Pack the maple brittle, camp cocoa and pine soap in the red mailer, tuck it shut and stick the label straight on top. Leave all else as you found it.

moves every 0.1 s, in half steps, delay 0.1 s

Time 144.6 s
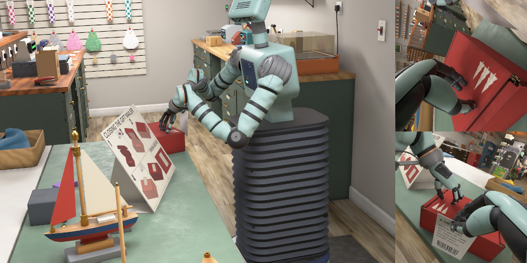C515 R478622814514586451413487452000t513535604i518544605m504544605e513622912 L459638783468594487548505412030t516482605i518440606m503440605e537637736

R488432490515498471500 L513468494t504502501
R481434489516498470500 L518462496t494498500
R466452481518500469500 L528462502t492497499
R450474471517500467500 L534466506
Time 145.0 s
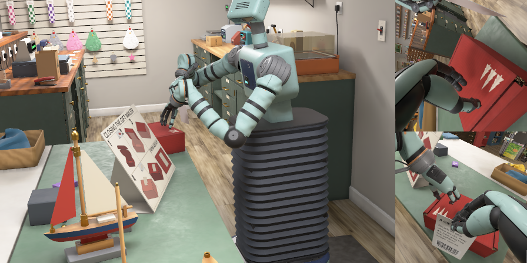C515 R474611812531586460413509452000t513535604i518544605m504544605e498606910 L461632782468594488548505412031t517484606i518440605m503440605e535635735

R440490464516500470500t502512496e445470418 L537472508t497498499
R436500464516500472500 L537474511e486492509
R440508467513500476500 L535480512
R443514470512502479500 L534484515
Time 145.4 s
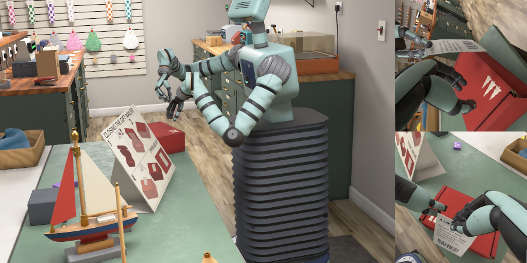C515 R459609804553580472419538455000t513536605i518544605m504544605e485593893 L469625785468594488548505412028t513481604i518440605m503440605e534634734

R446516471511502481500 L530486516
R455518471508500485500 L528488517
R476512483505500491500 L519492511
R496506495
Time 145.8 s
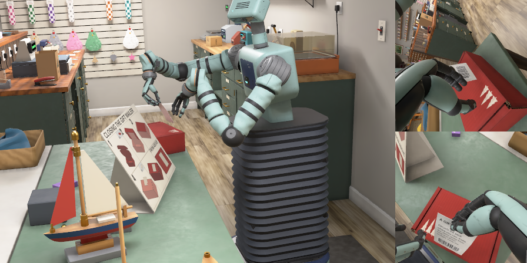C515 R450612799563575477425550458000t513536605i518544605m504544605e481590883 L473623788468594488548505412028t513481604i518440605m503440605e534633734

L505500502
hold
R504502500
R497512499 L501504502
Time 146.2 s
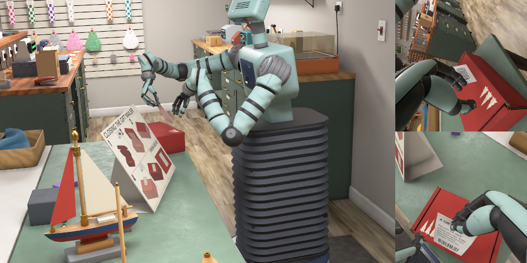C515 R449612799563575477425551458000t513536605i518544605m504544605e481590882 L474623788468594488548505412028t513481604i518440605m503440605e533633734

R490524498 L499508503
R487528495500498500500 L496510506
R486526494501500497500 L495512509
R481524489502500495500 L494512510
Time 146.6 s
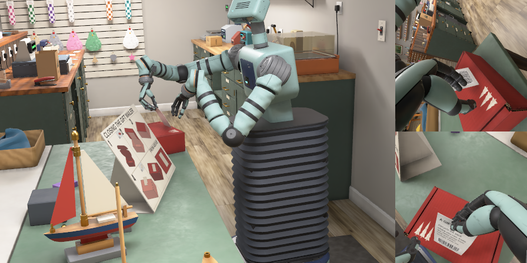C515 R446617798563574478425551458000t513536605i518544605m504544605e481592880 L472624789468594488548505412028t513481604i518440605m503440605e534634735

R479522484505500496500 L493512512e488490503
R485520483505498496500 L486514518e482484495
R490518485503498496500 L482516522e480486505
R496516487501498497500 L481518525e483490515
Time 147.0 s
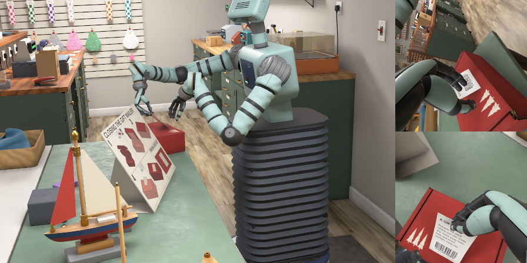C515 R441622795567571481429557459000t513536605i518544605m504544605e480592872 L468628792468594488548505412028t513481604i518440605m503440605e533633736

R503512488500496500500 L484516528e479484508
R509508487 L484516528e475476499
R511504486499494503500 L483516524e476480505
R514504484 L481512525e477484516
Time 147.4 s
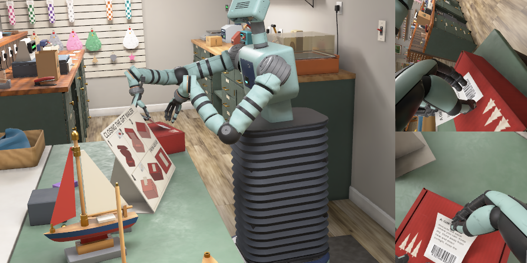C515 R438627794570569482430560460000t513536605i518544605m504544605e480592866 L463632798468594488548505412028t513481604i518440605m503440605e530631737

R517502485499492503500 L482512527e474478510
R517500485499492503500 L481514525e470472501
R521498483499490503500 L483514519e474476506
L493508512
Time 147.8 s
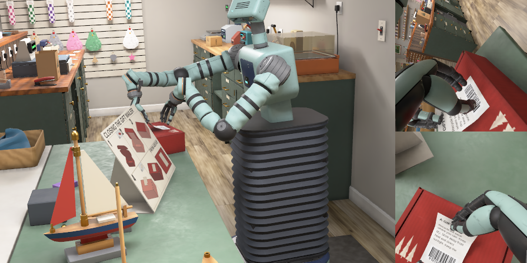C515 R437631793571568482432562461000t513536605i518544605m504544605e481593863 L458634803468594487548505412028t513481604i518440605m503440605e526628738

L501502506
hold
hold
L499514494
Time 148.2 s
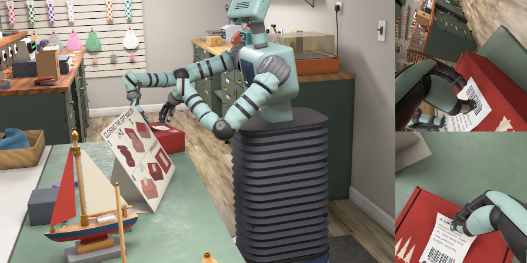C515 R436632793572568483432563462000t514536605i518544605m504544605e481593862 L457635804468594488548505412028t513481604i518440605m503440605e525627739

L493526490
L496524493
L502518499
hold
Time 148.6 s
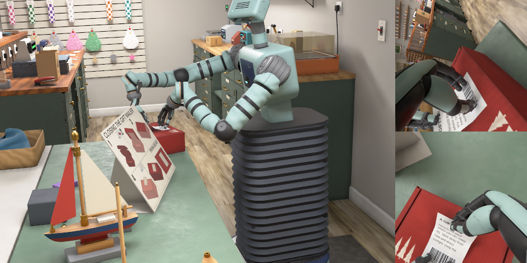C515 R436631793572568483432562462000t514536605i518544605m504544605e481593862 L456638802468594488548505412027t512480604i518440605m503440605e527628738

hold
Lt502501501i500500501
R523486482495492504500 L502512499
Lt502498500m500501499
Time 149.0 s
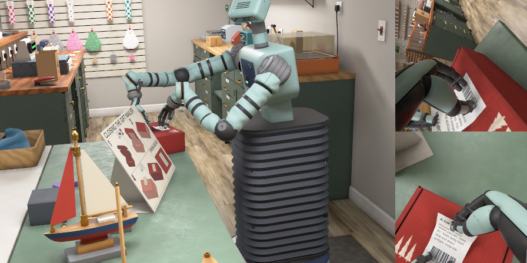C515 R437631793571568483432562461000t513535605i518544605m504544605e481593862 L456639803468594488548505412028t511481604i517441605m503440605e527628738

Rt502509497i499494498m500497499 Lt502493499i500503499m500502499
Rt501503499i500498499m500499499
Rt500499500i500501500m500501500 Lt502495499i500502499
Rt500499500m500501500 Lt502498500i500501500
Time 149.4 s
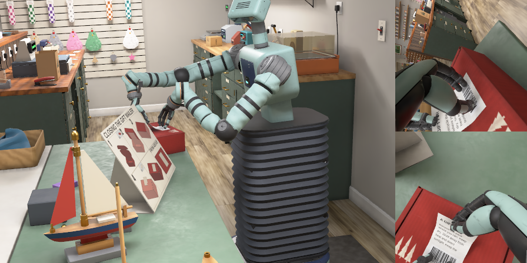C515 R437631793571568483432562461000t513534605i518544605m504544605e481593862 L456639803468594488548505412024t511479604i517442605m503442605e527629738

Rt500498500i500502500m500502500 Lt502499500i500500501m500499500
Rt500498500i500503500m500503500
Rt500494500i500507500m500506500 Lt502500500
Rt500489500i500514500m500511500 Li501499500
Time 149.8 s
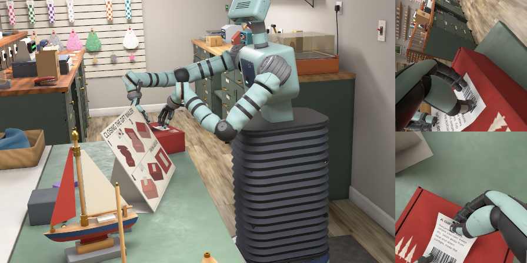C515 R437631793571568483432562461002t513532605i517546605m504547605e481593862 L456639803468594488548506412025t511479604i517442605m503441605e527629738

Rt500485500i500520499m500514500
Rt500486500i500522498m500513500
Ri500518498m500509500 Lt502501501
Ri501513498 Lt503500501
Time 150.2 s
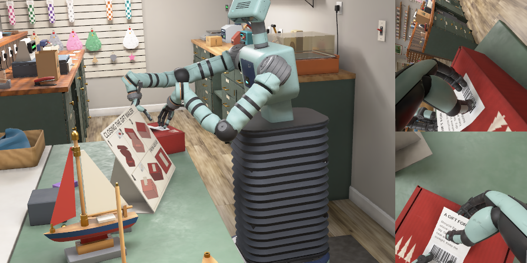C515 R437632793572567482432563462034t513517605i517566604m504562605e481593862 L455639802467594488548506412024t510479603i517442604m503441605e527629738

Ri501499501
Ri500493502
Ri500492502
Ri500494501
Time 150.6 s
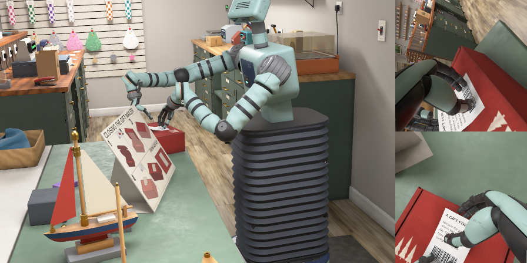C515 R437631793572568483432562461039t513514605i518567605m504565605e481593862 L456639802467594488548505412024t510478604i517442605m503441605e527629738

Lt502501500
Ri500499500
Lt502502501
hold
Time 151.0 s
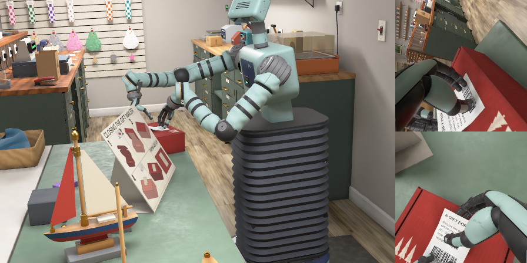C515 R437631793572568483432562462038t513514605i518565605m504565605e481593862 L456639802467594488548506412024t510478604i517442605m503441605e527629738

hold
R524482486
R525482488
hold
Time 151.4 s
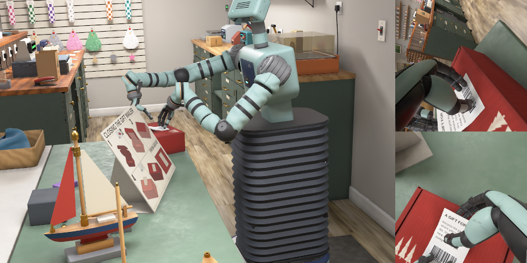C515 R437631793572568483432562461038t513514605i518565605m504565605e481593862 L456639802468594488548505412024t510478604i517442605m503441605e527629738

hold
hold
R518486482493492512500
R510486480489492519500
R507486483488492521500
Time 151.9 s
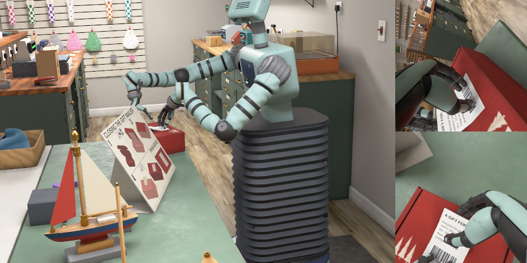C515 R437631793570569482430560461038t513514605i518565605m504565605e481594863 L456639802468594488548505412024t510478604i517442605m503441605e527629738

R507488488488494521500
R506486490486496522500
R505484493486496522500
R504486498488498521500
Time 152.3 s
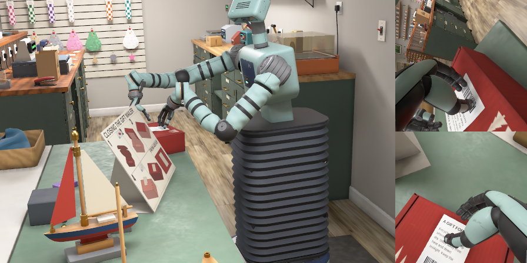C515 R434631792559577476422545456038t513514605i518565605m504565605e482597869 L456639802468594488548505412024t510478604i517442605m503441605e527629738

R504488500489498519500
R506490499493498512500
hold
hold
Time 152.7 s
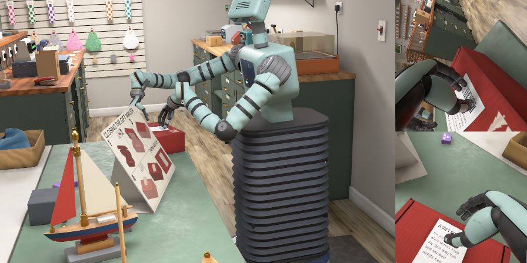C515 R432630792551581471418535454038t513514605i518565605m504565605e482599872 L456639802468594488548505412024t510478604i517442605m503441605e527629738

hold
hold
hold
R508496498
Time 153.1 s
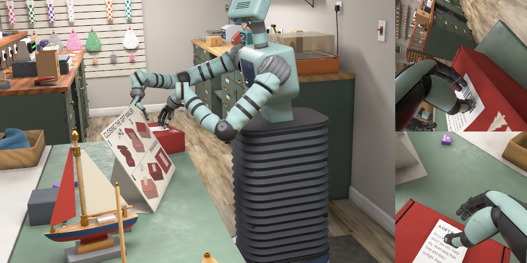C515 R432630792550581471418534454038t513514605i518565605m504565605e482599873 L456639802468594488548505412024t510478604i517442605m503441605e527629738

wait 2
R509494496
hold
R509494500
R502496523496498511500
R498498550493500521500
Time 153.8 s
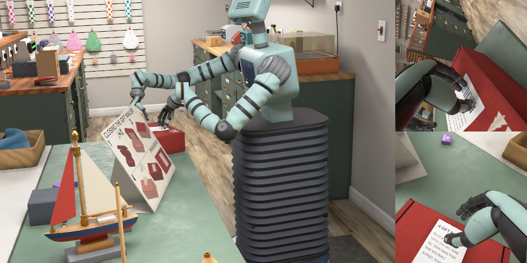C515 R432630793551581471418535454038t513514605i518565605m504565605e482599873 L456639802468594488548505412024t510478604i517442605m503441605e527629738

R499496563491500527500
R502500564490500529500 L503510501
R506512564492500529500 L497496499
R510520557494500525500 L489484496
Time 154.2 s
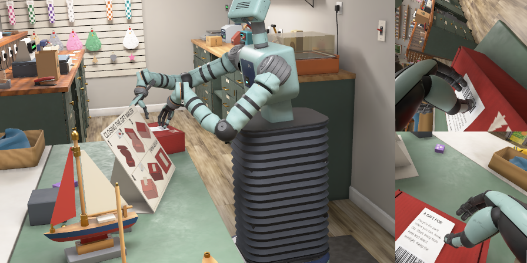C515 R431630805534587466413515453038t513514605i518565605m504565605e487604888 L456639802468594488548505412024t510478604i517442605m503441605e527628738

R511526541498500519500 L471484485t501502500i500499501m500499501
R511528523499500512500 L456494474
R509524509 L460504473i500499500
R505520502 L472512478
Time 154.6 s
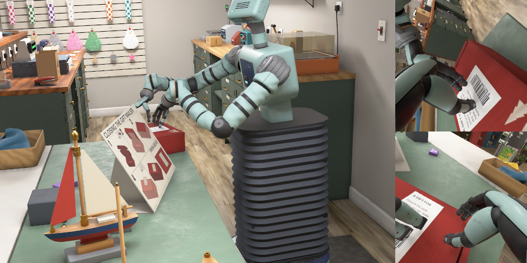C515 R432635814521591463412501452038t513514605i518565605m504565605e494611898 L448637799468594488548505412027t512481605i518441606m503440605e523625737

R504514500 L486518489
L499520498
L505516502
Rm499499501 L503514501t502500500
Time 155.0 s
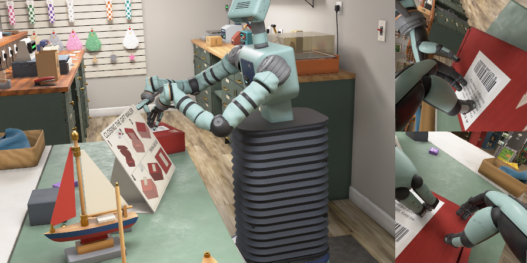C515 R432637814520591463412500452039t513514605i518565605m504566605e495612899 L444639797468594488548505412028t511481604i518440605m503440606e523624737

L497500499
Rm499498501 L491488495
L479486488t502500501
L471492481t501500500
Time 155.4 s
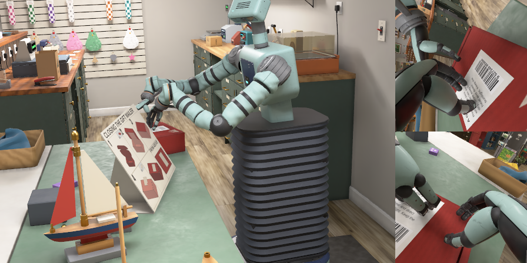C515 R432637814520591463412500452038t513514605i518565605m504564605e495612899 L443638796468594488548505412028t513481604i518440605m503440606e522622737

L474502484t499500500
L484512490t499500500
L494518496
Rm499501501 L501520497
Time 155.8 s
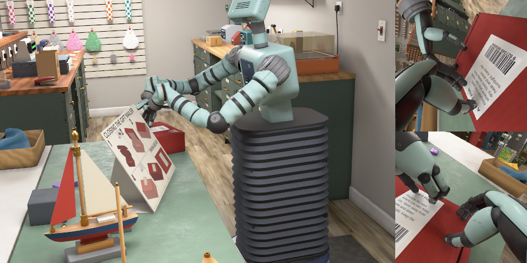C515 R432637814520591463412500452038t513514605i518565605m504564605e495612899 L436638793468594488548505412028t513481605i518440605m503440606e519620737

L504518498
Rm499499501 Lt502500500
hold
Lt503500500
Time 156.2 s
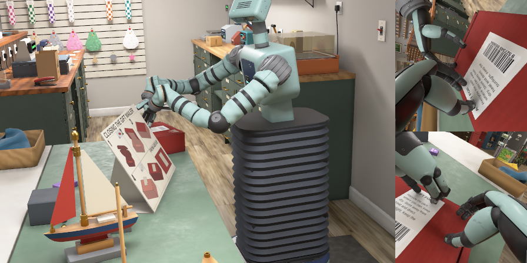C515 R432637814520591463412500452039t513514605i518565605m503566606e495612898 L436639793468594488548505412028t511481604i517440605m503440606e519620737

L502516499
Rm499499500 L513514505t504500501
L527510514
Rm499500500 L539510521i501501501
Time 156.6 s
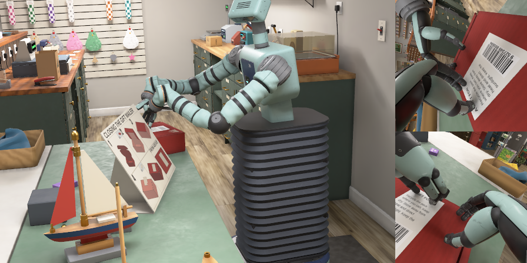C515 R432637814520591463412500452038t513514605i518565605m504564605e495612898 L437639793467594488548505412028t510481604i517440605m503440606e520620737

L545512525t506500501
Rm499501501 L547512524t507500501i501500501
L545512525t507500500
Rm499501501 L544512526t508501500e505512520
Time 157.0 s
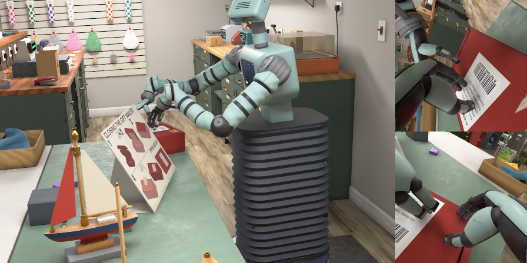C515 R432637814520591463412500452038t513514605i518565605m503564605e495612899 L446639798467594488548506412027t510480605i517441606m503440606e523624737

L543510524i502499500
Rm499501502 L545510525t508501500
L544512526i502498500e500498504
L530512516e494492501
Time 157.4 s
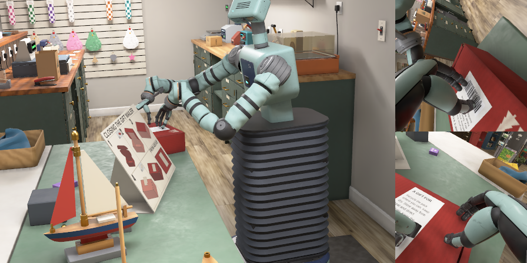C515 R432637814520591463412500452038t513514605i518565605m503564605e495612899 L455639804467594488548505412027t512481604i518441605m503440606e526628739

Lt507501500i501498500
Rm499502501
hold
R503504501 L507506501t507502501
R504486503502500499500 L513486496i500499501
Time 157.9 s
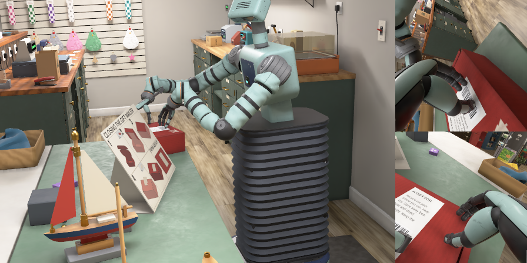C515 R432637814520591463412500452038t513514605i518565605m503564605e495612899 L456639804467594488548505412028t512480604i518441605m503440606e526627738

R506462508501500502500 L523462484t507502501
R515442526499500507500m500500499 L537448462t499500500i499501500
R526434545497500512500m501499499 L552448443t495499500
R532436556496500515500 L559450434t494499500
